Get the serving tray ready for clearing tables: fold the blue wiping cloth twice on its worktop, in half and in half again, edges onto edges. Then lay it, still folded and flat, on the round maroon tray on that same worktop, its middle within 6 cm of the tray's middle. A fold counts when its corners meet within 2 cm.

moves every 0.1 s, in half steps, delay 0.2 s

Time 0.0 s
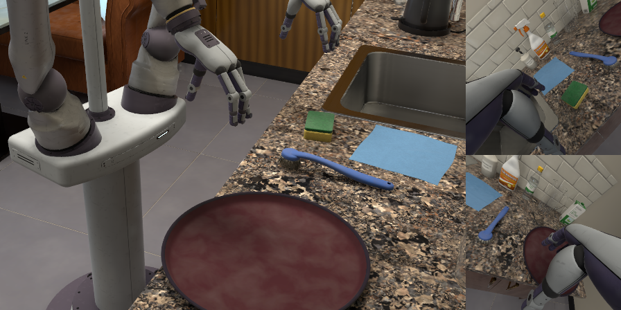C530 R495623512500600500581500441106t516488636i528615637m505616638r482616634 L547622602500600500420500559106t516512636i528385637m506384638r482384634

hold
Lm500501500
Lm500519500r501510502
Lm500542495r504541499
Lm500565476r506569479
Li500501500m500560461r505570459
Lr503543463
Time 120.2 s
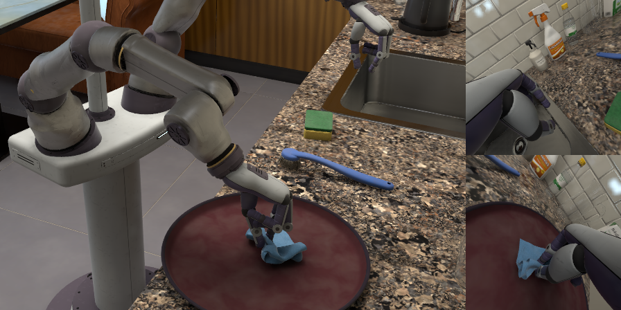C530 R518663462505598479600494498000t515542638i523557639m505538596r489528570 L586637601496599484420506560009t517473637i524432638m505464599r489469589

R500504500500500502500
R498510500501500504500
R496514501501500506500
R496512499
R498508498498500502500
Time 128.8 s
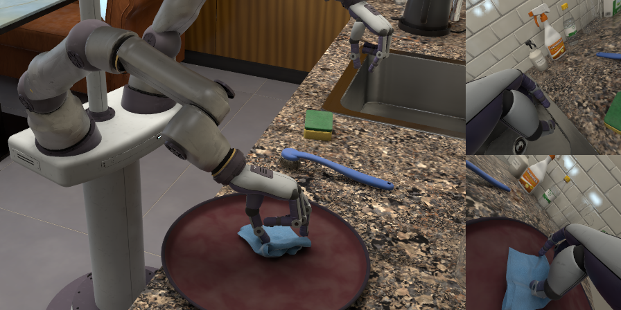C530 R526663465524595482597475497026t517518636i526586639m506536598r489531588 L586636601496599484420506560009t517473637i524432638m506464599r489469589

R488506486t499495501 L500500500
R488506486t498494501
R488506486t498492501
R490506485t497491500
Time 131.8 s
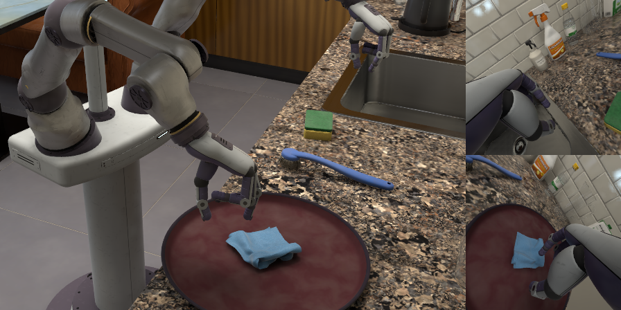C530 R501649461500598479600500498029t516516637i526586639m506537598r489531588 L586637601496599484420506560009t517473637i524432638m506464599r489469589

R457472521505516493500t500482500i502517500 Lt500517500i502482500
R447464524505518491500t500487500i501513500 Lt500517500i501483500
R445464524505520491500
R445464524507520493500
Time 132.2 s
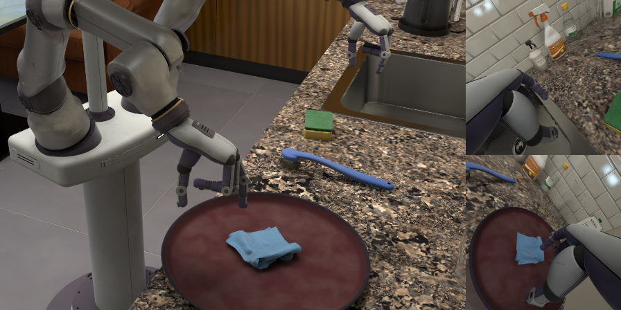C530 R493644464502598482599496487057t516497637i527605639m506537598r489531588 L586637601496599484420506560035t517488637i526410638m505464599r489469589

R447466526507518493500
R447466524505518493500
R451468522505518493500
R464476518505514495500
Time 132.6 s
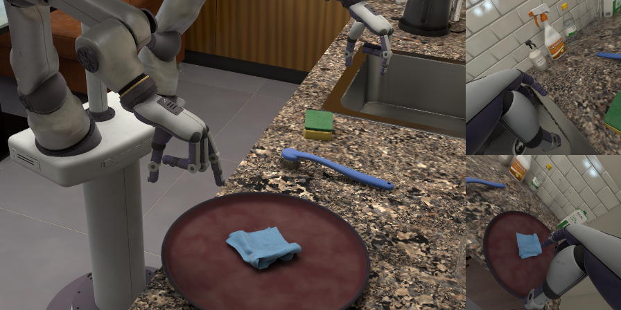C530 R481636470506599486596490473063t516493637i528609639m505537598r489531588 L586637601496599484420506560048t516497637i527401638m506464599r489469589

R475486512504508497500
R489494506
hold
R502500500500500500500
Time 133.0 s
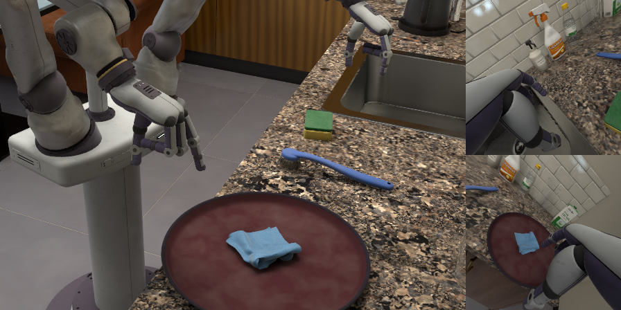C530 R474632473508599488593488464063t516493637i528609639m506537598r489531588 L586637601496599484420506560048t516497637i527401638m506464599r489469589

hold
R500500500
hold
hold
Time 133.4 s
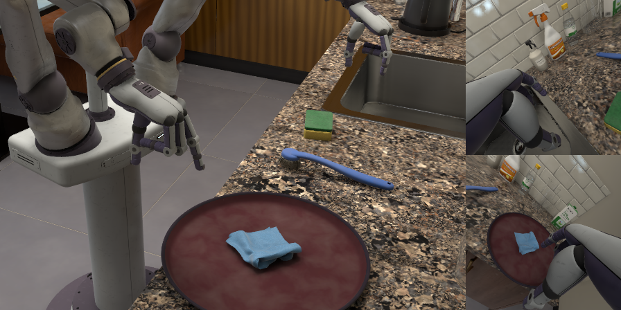C530 R474631473508599488593488464063t516493637i528609639m506537598r489531588 L586636601496599484420506560048t516497637i527401638m505464599r489469589

hold
hold
hold
hold
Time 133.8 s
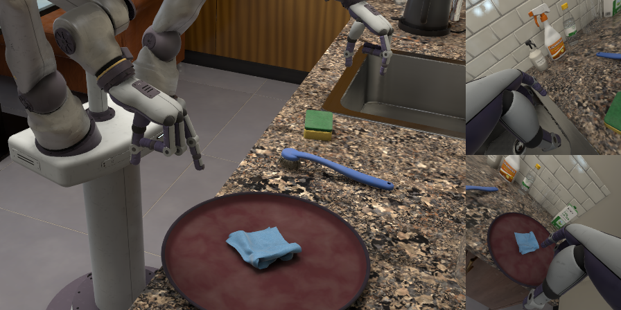C530 R474631473508599488593488464063t516493637i528609639m505537598r489531588 L586636601496599484420506560048t516497637i527401638m505464599r489469589

hold
hold
hold
hold
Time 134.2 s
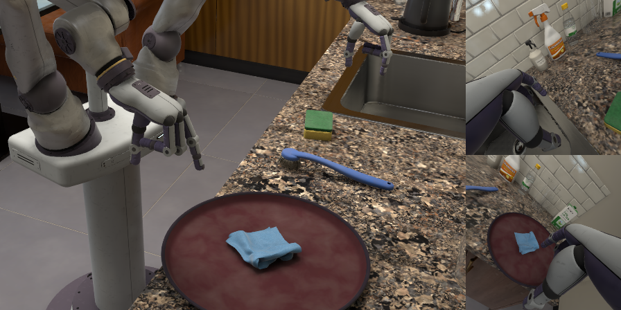C530 R474631473508599488593488464063t516493637i528609639m505537598r489531588 L586636601496599484420506560048t516497637i527401638m505464599r489469589

done
